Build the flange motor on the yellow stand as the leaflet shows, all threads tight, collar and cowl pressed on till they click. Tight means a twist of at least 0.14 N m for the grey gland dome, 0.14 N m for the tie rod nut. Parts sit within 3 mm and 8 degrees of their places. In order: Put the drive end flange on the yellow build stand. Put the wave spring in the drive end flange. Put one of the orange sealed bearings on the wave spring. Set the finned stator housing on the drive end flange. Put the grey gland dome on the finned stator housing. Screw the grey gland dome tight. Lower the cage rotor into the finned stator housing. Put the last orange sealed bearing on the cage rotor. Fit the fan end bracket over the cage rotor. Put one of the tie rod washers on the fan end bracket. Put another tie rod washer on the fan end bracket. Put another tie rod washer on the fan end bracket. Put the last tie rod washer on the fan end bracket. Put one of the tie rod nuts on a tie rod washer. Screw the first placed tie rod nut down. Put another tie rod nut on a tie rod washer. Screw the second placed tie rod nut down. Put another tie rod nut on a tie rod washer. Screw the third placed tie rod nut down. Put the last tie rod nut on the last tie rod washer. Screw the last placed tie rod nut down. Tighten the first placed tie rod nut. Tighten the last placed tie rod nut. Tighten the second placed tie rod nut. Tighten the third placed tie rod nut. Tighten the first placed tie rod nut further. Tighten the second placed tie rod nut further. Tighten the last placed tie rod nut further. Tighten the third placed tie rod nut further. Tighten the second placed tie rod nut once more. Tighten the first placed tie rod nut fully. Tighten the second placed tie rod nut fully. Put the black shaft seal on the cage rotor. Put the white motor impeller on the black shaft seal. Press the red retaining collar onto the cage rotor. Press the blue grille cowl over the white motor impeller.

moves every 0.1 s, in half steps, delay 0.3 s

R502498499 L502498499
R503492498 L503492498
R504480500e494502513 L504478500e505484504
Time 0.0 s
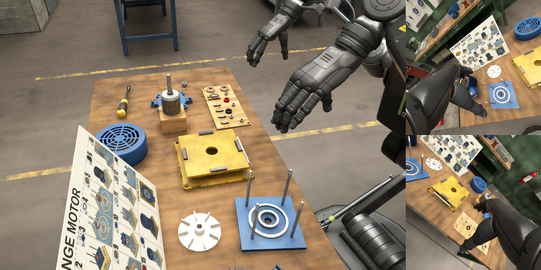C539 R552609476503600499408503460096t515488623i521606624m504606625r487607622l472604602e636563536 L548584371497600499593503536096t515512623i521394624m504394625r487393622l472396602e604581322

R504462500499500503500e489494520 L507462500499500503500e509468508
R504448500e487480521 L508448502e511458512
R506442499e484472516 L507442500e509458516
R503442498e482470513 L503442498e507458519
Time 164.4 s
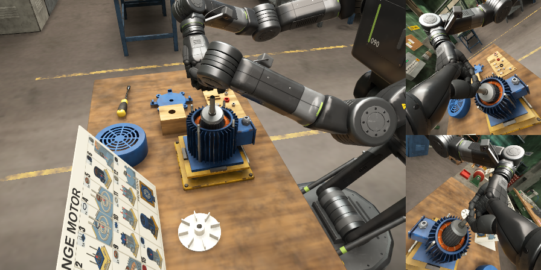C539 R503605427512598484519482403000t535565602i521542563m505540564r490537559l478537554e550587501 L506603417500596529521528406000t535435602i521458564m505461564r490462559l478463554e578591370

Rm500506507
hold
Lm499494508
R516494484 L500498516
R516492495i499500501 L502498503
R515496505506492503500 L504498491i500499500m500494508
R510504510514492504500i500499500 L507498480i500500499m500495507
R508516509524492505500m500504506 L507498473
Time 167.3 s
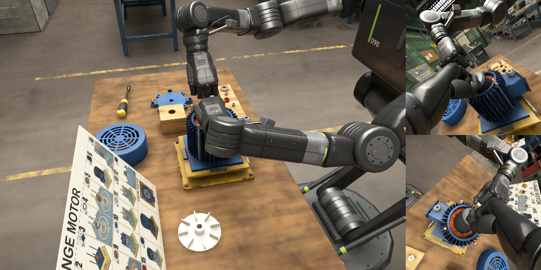C539 R504618431507598518523516404000t535565602i521542564m505540564r490537559l478537554e550583495 L507621413496583556519555419000t535435602i521458563m505459564r490462559l478463554e585606369

R509502479 L499484522i500500501
R511502475 L497480527
R511502475i501501501
hold
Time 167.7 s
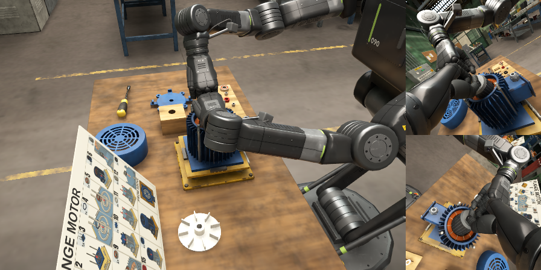C539 R504619428507598518522516404000t535565602i520541563m506539562r490537559l478537554e551583492 L506620415496583556519556419000t535435602i520459561m505460563r490462559l478463554e584605370

Lm500499503
hold
Li501498504
R510500478m500502503
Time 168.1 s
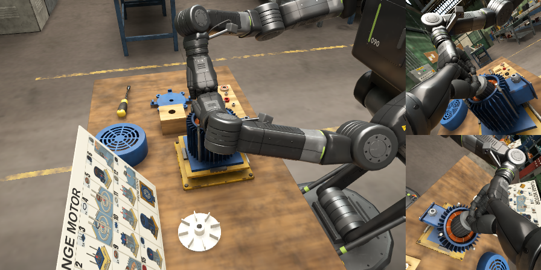C539 R504619427508598515522513403000t535565602i520541561m506539561r490537559l478537554e551584493 L506620416496581558520558421000t535435602i520460561m505461562r490462559l478463554e584606370

Ri502502503 Lm500498504
Rm500502504 Li502497505
R511500480506498503500 L498480524
R513494483500498504500m499502505 L498474529488504503500m500498504
R513488486495496503500t499500500i501502504 L497466532480502502500i501497506
R515484489490496503500m499503505 L498460533477502504500m500497505
R515480489489496504500i501503504e498502513 L498456536477502504500i501496507m499497505
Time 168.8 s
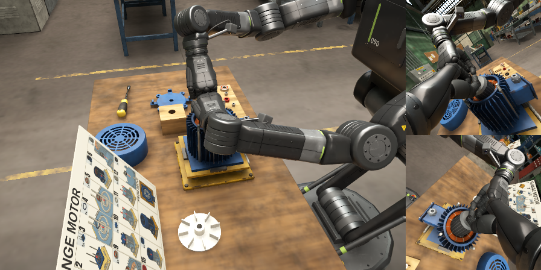C539 R504619427508599515521513403000t535565602i521541561m506539562r490537559l478537554e551585494 L506620416497581558520558421000t535435602i520459561m506461563r490462559l478463554e584606370

R516478488489496504500i501503504 L500454537477502504500
R518478487489496504500i501503505 L500456537479502503500
R516480488488496503500 L500458537480502502500i502495507
R517480490488496503500 L499460538479502500500i502495508m499497504
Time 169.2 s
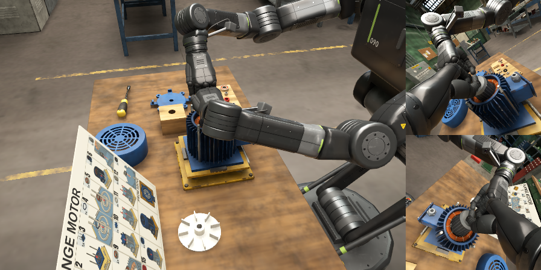C539 R503618429508600506521504402000t535565602i521541562m505540564r490537559l478537554e551588499 L506618417496587549520549415000t535435602i520460561m506460563r490462559l478463554e583604370

R517480490488496503500i501503506 L499462538479504500500
R519478489488496503500 L500462539478502501500i501495508
R520480486488494503500m500503504 L501464538479502500500i501494508
R521478484489494504500i500504506 L503464537482502501500
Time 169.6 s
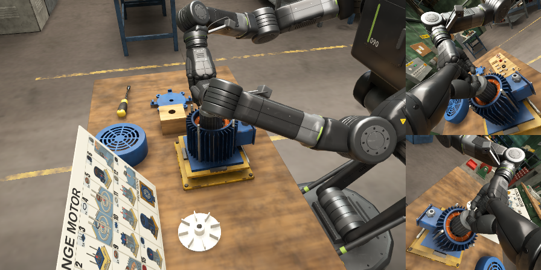C539 R503616431507600494520493402000t535565602i521542562m505540564r490537559l478537554e551591505 L505615419496592538520538410000t535435602i521459562m506460564r490462559l478463554e582600370

R519482480493494504500 L501470534487502501500i501494509
hold
Ri501504506
hold
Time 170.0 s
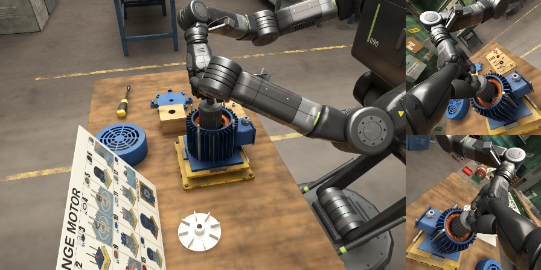C539 R503614433507598483520482404000t535565602i521541562m506540563r490537559l478537554e552595510 L505612421496596527519527406000t535435602i521458562m505459565r490462559l478463554e580596371

Rm499503505 L503480529
Ri501504506 Li502494508m500499501
hold
Lm499500500
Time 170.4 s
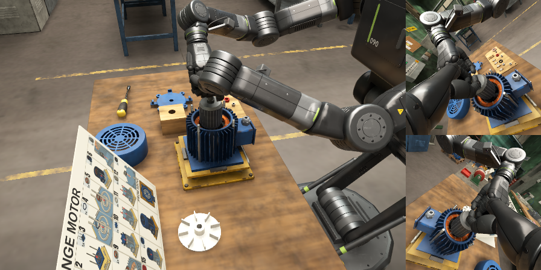C539 R503614434507598481521480404000t534565602i520542563m506540564r490537559l478537554e553596510 L505611421495597525518525405000t535435602i520458563m505458566r490462559l478463554e579596371

Li501493509
R523486473502496503500i501503506m498502505 L505480529
R527486471 L510480529496500500500m499500500
L510482529m499501499
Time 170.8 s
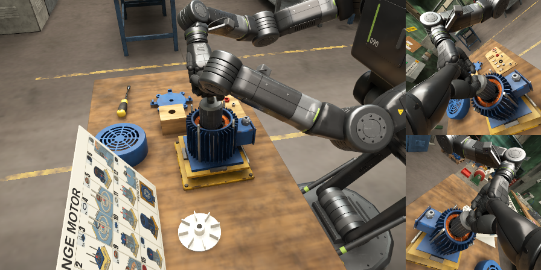C539 R503614434507598481521480404000t534565602i520542563m506541564r490537559l478537554e553596510 L505611421495597525518525405000t535435602i521458563m506458566r490462559l478463554e579596371

hold
hold
Ri502504506m499503503 L499482531495502499500
hold
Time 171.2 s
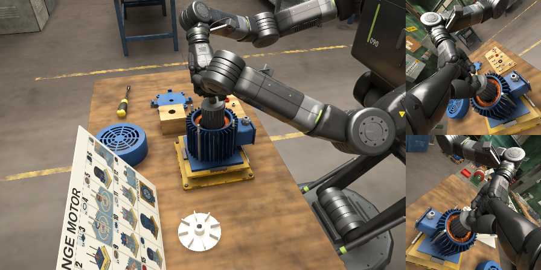C539 R504614434507598480521479404000t534565602i520542564m505540565r490537559l478537554e553597511 L507611421495597525519525405000t535435602i521458563m505459564r490462559l478463554e580597370

Lm500500501
hold
hold
R519484468 L500486528m501498502
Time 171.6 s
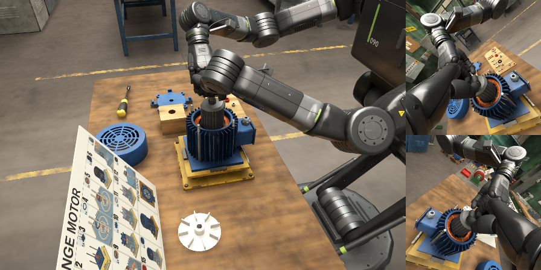C539 R504614434507598481520480404000t534565602i520542564m506541564r490537559l478537554e553597511 L507611421495597524518525405000t535435602i521458564m505460563r490462559l478463554e580596370

R519486468m498502503 L499490526
R520488467 L499492526
R521488469 L499494526
R521488469 L500494528m499498503
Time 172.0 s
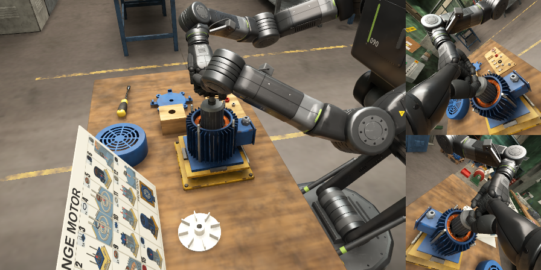C539 R504615434507598480520479404000t534565602i521542564m506541564r490537559l478537554e553597511 L507611421495597524518525405000t535435602i521457566m506461562r490462559l478463554e580596370

R521486469 L500492528
L500490528i501496505m499498504
hold
Li501496504
